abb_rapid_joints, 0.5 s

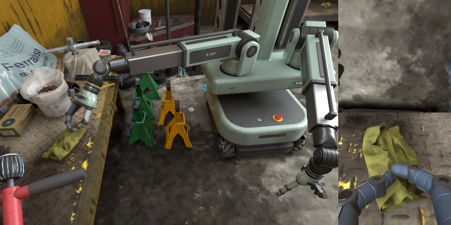R joints 75 92 202 40 -52 38, 376 -886 488, 66 -47 -59, -59 -80 -1, 10, tips 0 -7 144, 12 4 143, -12 35 146. L joints -20 72 157 0 -72 110, 566 -18 196, 0 0 -100, 0 -100 0, 126, tips 0 75 145, 12 -74 147, -12 -74 147. Torso joints 106. Camera 916 -546 1024, -73 3 -68, 8 100 -4
T_ROB_R: MoveAbsJ [74.6,91.5,201.8,40.1,-51.9,38.3], vmax, fine, tool0;
T_ROB_R: g_MoveTo 9.6;
T_ROB_R: Set_thumb [0.0,-7.1,144.3];
T_ROB_R: Set_index [11.5,4.2,143.4];
T_ROB_R: Set_middle [-11.5,34.9,146.2];
T_ROB_L: MoveAbsJ [-20.0,72.3,156.8,0.0,-72.3,110.0], vmax, fine, tool0;
T_ROB_L: g_MoveTo 126.1;
T_ROB_L: Set_thumb [0.0,75.2,145.4];
T_ROB_L: Set_index [11.5,-74.1,146.5];
T_ROB_L: Set_middle [-11.5,-74.1,146.5];
Set_torso [106.0];

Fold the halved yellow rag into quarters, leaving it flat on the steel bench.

T_ROB_R: MoveAbsJ [74.8,91.5,204.8,40.1,-51.9,39.3], vmax, fine, tool0;
T_ROB_R: g_MoveTo 0.2;
T_ROB_R: Set_thumb [0.0,-3.6,142.7];
T_ROB_R: Set_index [11.5,0.7,141.9];
T_ROB_R: Set_middle [-11.5,35.0,146.2];
